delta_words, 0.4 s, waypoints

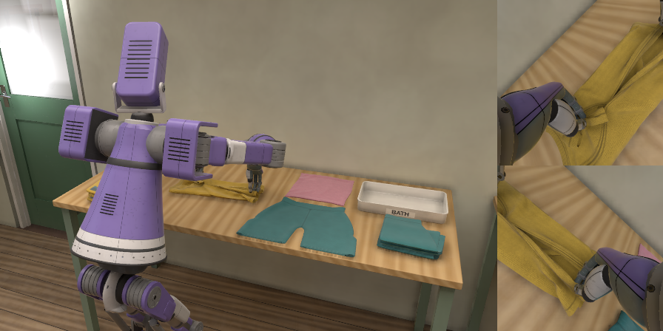R -1 840 1677, -8 93 -35, 21 36 91, 0, tips 16 44 122, 21 58 125, 5 55 124, -12 53 121. L -259 831 1794, -19 93 -31, -50 -37 -78, 0, tips 16 -43 122, 21 -57 125, 4 -55 124, -12 -53 122. Base. Camera 879, -1 39 92, 100 1 0

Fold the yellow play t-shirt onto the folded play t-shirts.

R down 6 away 2 tipaway 0t501509496i500492497m500498499r500500500 L right 1 down 8 away 5 cw 1t500490496i500509497m500502499r500500500 B500500500
